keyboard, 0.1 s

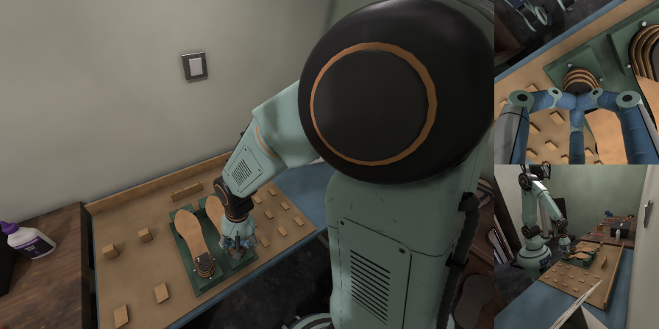R -25 590 295, 0 100 -1, -88 1 47, 0, tips 0 -9 131, 5 3 131, -8 5 131. Base. Camera 676, 0 68 73, 100 0 0

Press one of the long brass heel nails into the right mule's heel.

> d1 f3
